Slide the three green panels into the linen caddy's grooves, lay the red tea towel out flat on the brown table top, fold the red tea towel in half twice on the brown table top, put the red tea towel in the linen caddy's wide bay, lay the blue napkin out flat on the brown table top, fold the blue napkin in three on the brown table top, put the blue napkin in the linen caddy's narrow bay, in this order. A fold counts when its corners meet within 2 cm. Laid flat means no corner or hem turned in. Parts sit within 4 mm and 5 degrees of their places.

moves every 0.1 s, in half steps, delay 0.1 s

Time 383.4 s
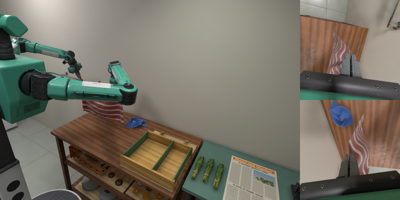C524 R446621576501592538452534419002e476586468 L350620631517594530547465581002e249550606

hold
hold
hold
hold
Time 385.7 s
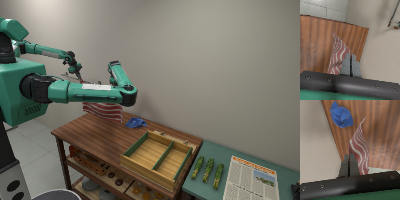C524 R446621575502593538453534419002e476588469 L351621631518594530547465581002e249553606

Re499522510 Le503524498
Re499522510 Le503524498
Re499522510 Le505522497
Re500522512 Le505524497
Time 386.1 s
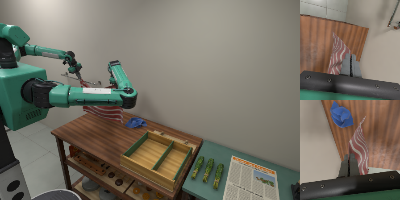C524 R446620575502593538453534419002e476592470 L351620631518594530547465581002e248558605

Re498524513 Le505524497
Re498522513 Le505524497
Re497522511 Le505524497
Re497522511 Le507524496
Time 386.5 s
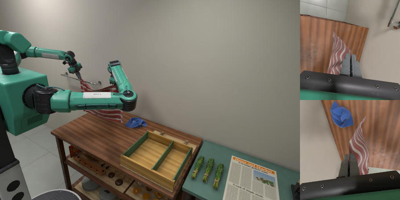C524 R446620575502593538453534419002e476597471 L351620631518594530547465581002e248562604

Re498524513 Le507526496
Re498526513 Le507528496
Re496526514 Le507528496
Re496524514 Le507528496
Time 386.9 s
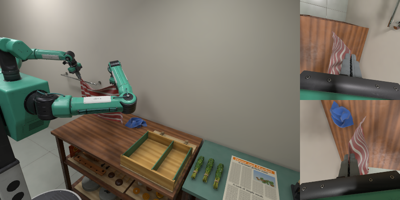C524 R446620575502593538453534419002e476602473 L351620631518594530547465581002e248568602

Re496524514 L497498499e507528496
Re496524514 Le509528495
Re496526514 Le509528495
Re496526514 Le510528497
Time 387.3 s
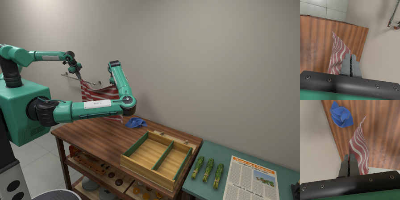C524 R446620575502593538453534419002e475607475 L350620631518594530547465581002e248573601

Re495522512 Le510526497
Re495518512 Le510522497
R496500498e496516509 L498500497e510518497
hold
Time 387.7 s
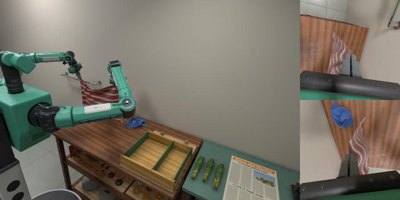C524 R446620575502593538453534419002e475611477 L350620631518594530547465581002e249579600

R499500498e497510506 Le509512500
hold
hold
hold
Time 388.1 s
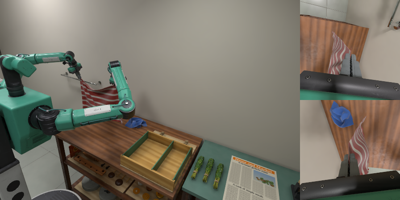C524 R446621575502593538453534419002e474613478 L350621631518594530547465581002e249581599

hold
hold
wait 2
R500500500 L499500503
R500500504 L501500506
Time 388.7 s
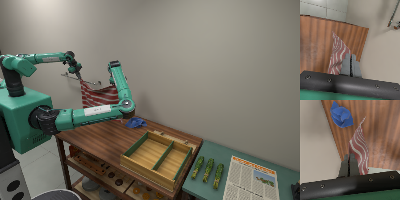C524 R446621576502593538453534419002e474613478 L350621631518594530547465581002e249581599

R504500511 L502500512
R506502519 L505502520
R511502528502500499500 L508504530
R514504533 L511504535
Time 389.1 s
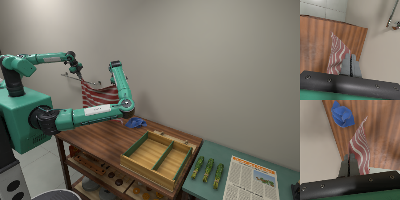C524 R447621579502593538453534419002e474613480 L352621635518594530547466581002e251581600

R517504539502500499500 L514504540502500499500
R516506541 L515506542
R517506543502500499500 L512506546503500501500
R517504543503500498500 L511504547
